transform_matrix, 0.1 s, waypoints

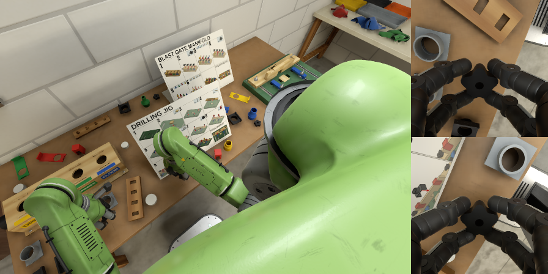R 343 -112 108, 0 0 -100, -90 -44 0, 16, tips 19 -16 146, 18 16 146, -18 12 145, -18 -12 145. L 366 183 139, 0 0 -100, -98 -21 0, 15, tips 19 15 146, 18 -16 147, -18 -13 146, -18 13 145. Base. Camera 85 -41 818, 40 -31 -86, -61 -79 0
right matrix: 0.445 -0.896 -0.005 0.343 -0.896 -0.445 0.002 -0.112 -0.004 0.004 -1.000 0.108; gripper: 0.016; thumb: 0.019 -0.016 0.146; index: 0.018 0.016 0.146; middle: -0.018 0.012 0.145; ring: -0.018 -0.012 0.145
left matrix: 0.213 -0.977 -0.002 0.366 -0.977 -0.213 0.001 0.183 -0.001 0.001 -1.000 0.139; gripper: 0.015; thumb: 0.019 0.015 0.146; index: 0.018 -0.016 0.147; middle: -0.018 -0.013 0.146; ring: -0.018 0.013 0.145
base: 0.000 0.000 0.000

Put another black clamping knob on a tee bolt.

right matrix: 0.909 -0.416 -0.001 0.355 -0.416 -0.909 -0.002 -0.124 0.000 0.002 -1.000 0.110; gripper: 0.001; thumb: 0.018 -0.004 0.141; index: 0.018 -0.003 0.138; middle: -0.018 0.000 0.140; ring: -0.018 0.001 0.140
left matrix: 0.207 -0.978 0.000 0.366 -0.978 -0.207 0.001 0.183 -0.001 0.000 -1.000 0.139; gripper: 0.001; thumb: 0.018 0.003 0.143; index: 0.020 0.000 0.141; middle: -0.016 -0.001 0.141; ring: -0.016 0.003 0.141
